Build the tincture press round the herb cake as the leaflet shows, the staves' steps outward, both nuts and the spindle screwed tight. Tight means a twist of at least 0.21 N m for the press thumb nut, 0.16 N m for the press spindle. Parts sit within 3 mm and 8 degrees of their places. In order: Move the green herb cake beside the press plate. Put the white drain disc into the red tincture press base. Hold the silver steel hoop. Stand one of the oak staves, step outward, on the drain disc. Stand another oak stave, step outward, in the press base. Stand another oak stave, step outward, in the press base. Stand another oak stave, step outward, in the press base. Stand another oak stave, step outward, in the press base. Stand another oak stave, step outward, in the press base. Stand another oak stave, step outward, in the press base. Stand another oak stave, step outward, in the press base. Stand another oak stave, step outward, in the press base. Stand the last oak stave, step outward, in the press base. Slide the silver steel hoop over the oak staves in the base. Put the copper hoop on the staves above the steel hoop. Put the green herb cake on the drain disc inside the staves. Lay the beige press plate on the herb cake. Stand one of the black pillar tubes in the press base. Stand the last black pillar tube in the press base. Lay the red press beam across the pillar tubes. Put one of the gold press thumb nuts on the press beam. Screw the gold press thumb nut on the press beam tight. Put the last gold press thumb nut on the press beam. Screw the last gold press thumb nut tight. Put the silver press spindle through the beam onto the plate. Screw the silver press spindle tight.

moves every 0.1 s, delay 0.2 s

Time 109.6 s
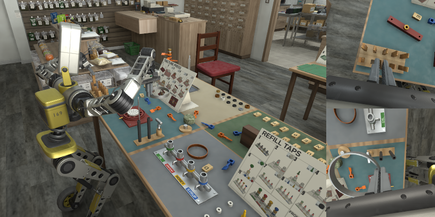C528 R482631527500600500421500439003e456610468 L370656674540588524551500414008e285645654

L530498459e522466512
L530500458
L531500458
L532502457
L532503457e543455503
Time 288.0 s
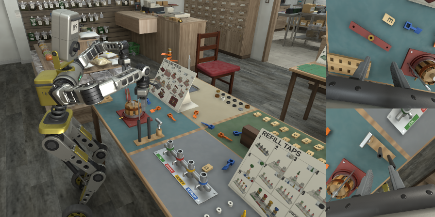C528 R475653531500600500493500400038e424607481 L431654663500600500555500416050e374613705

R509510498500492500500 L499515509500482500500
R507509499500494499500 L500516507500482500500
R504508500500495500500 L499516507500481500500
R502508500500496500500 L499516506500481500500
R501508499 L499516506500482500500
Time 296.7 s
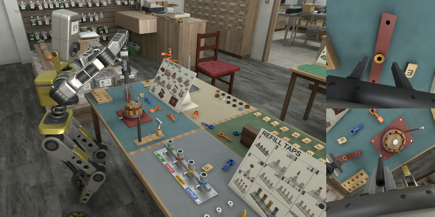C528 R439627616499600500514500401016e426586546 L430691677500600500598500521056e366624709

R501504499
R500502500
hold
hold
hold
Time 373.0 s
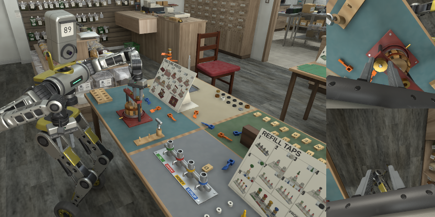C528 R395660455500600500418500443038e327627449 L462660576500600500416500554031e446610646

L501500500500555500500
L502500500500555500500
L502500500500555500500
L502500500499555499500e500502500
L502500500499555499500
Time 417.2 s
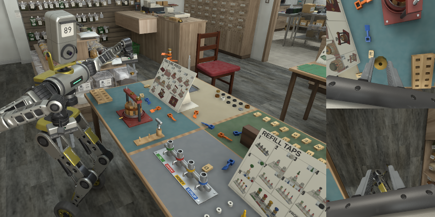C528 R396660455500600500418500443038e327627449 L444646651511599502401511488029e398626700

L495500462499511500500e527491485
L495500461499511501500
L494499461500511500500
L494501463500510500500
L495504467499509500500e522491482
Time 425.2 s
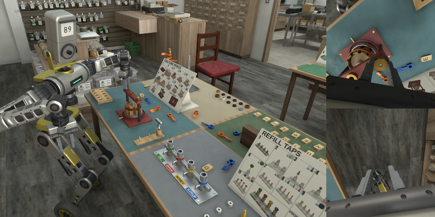C528 R396660455500600500418500443038e327626449 L439659615500600500535500594029e426625683

L501501500500554500500
L501501500500554500500
L501501500500554500500
L501501500500554500500
L502501500500554500500e500501499
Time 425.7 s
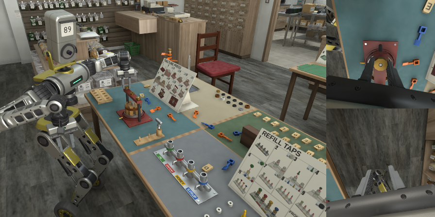C528 R395660455500600500418500443038e327626449 L439659615500600500597500523029e427626683

L502501500500554500500
L502501499500554500500
L502501499500554500500
L502501499500554500500
L502501499500554500500e501501499
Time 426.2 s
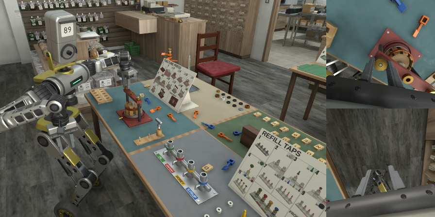C528 R395660455500600500418500443038e327627449 L439659615500600500573500431029e427627682

L502501500500554500500
L502501500500554500500
L502501500500554500500
Re500501500 L502501500500553500500e499497501
L502502500500551500500
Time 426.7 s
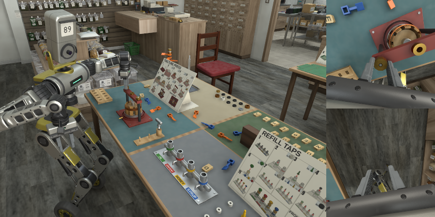C528 R395660455500600500418500443038e327626449 L439659615500600500483500401029e428629682

L502502500499542500500
L502502499499530500500
L502501499500516499500e500498501
hold
hold
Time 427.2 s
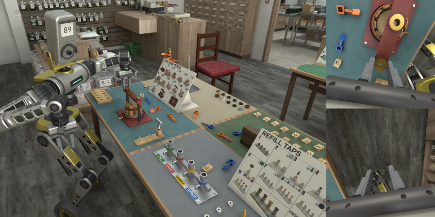C528 R395660455500600500418500443038e327627449 L439659615499600500417499444029e428629682

hold
L502501500500499499514
L502501500500499499512
hold
L499500500500500500500
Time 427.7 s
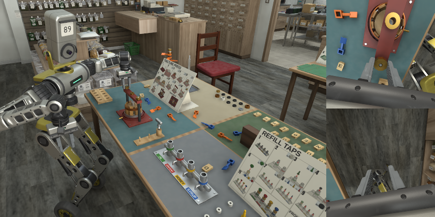C528 R395660455500600500418500443038e327626449 L439659615500600500414500448037e427628682

L499500500500498500500
L500500500500488500500
L500499500500476500500
L500499500500462500500
L500500500500452500500
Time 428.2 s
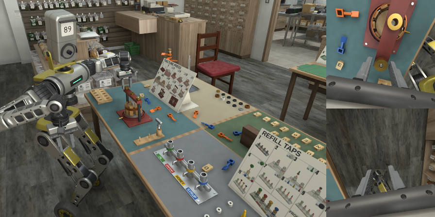C528 R396660455500600500418500443038e327626450 L439659615500600500418500442041e427628682

L500501500500447500500
L500501500500446500500
L501500500500446500500e497495501
L501500500500447500500
L500499500500447500500
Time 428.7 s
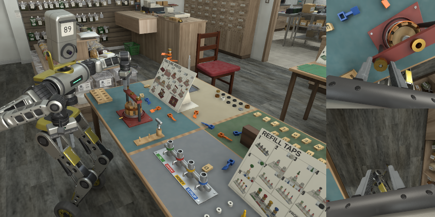C528 R396660455500600500418500443038e327626450 L439659615500600500489500401041e427628682

L499500500500446499500
L500500500500446499500
L500500500500447500500
L500501500500447500500e498495502
L500501500500446500500
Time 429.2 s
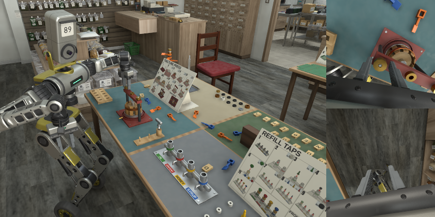C528 R396660455500600500418500443038e327627449 L439659615500600500577500436041e427626683

L500500500500446500500
L500500500500446500500
L499500500500446500500
L499500500500447499500
L500500500500447499500
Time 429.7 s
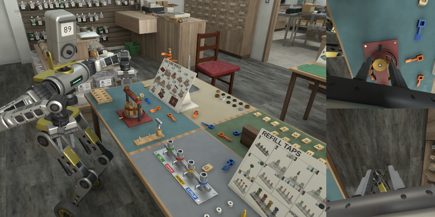C528 R396660455500600500418500443038e327626449 L439659615500600500596500528041e426624683

L500500500500446500500e498495501
L500500500500446500500
L500499500500446500500
L500500500500447500500
L500501500500447500500
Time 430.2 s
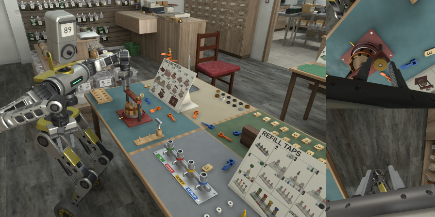C528 R396660455500600500418500443038e327627449 L439659615500600500530500595041e425623684

L500501500500446500500
L500500499500446500500
L500499499500446500500e499495500
L500499500500449500500
L500500500500459500500
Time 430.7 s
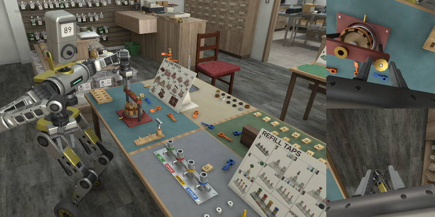C528 R396660455500600500418500443038e327627449 L439659615500600500437500578041e425623684

L500500500500471500500
L501500499500484500500
hold
L500500500
hold
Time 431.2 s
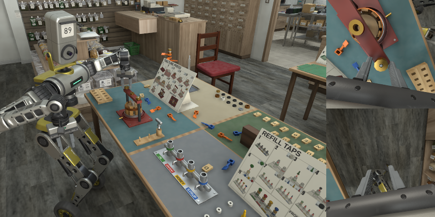C528 R396660455500600500418500443038e327627449 L439659615500600500403500524041e425621684

L500500500500500500495
L500500500
hold
L500500500500501500495
hold
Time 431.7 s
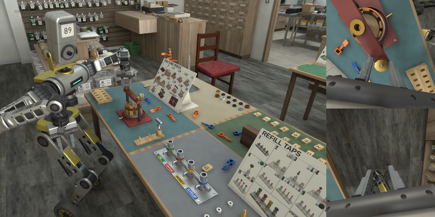C528 R396660455500600500418500443038e327627449 L439659615500600500403500523036e425621684

L501500500500500500495
hold
L502500500500500500495
hold
L502500500500500499495
L502500500500506499500
L502500500500517500500
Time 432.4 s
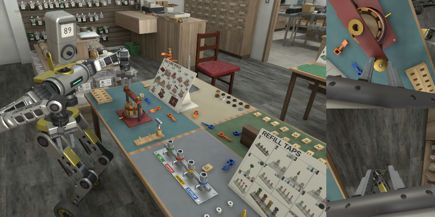C528 R395660455500600500418500443038e327627449 L439659615499600500403499524029e425621684

L502500500500531500500
L501500500500544499500
L501500500500552499500e500500501
L502500500500554500500
L502500500499554500500
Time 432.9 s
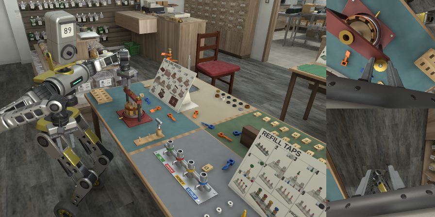C528 R395660455500600500418500443038e327627449 L439659615500600500421499561029e425622684

L502500499499554500500
L502500499500554500500
L501500499499554499500e499500500
L502500499499554499500
L502500499499555500500
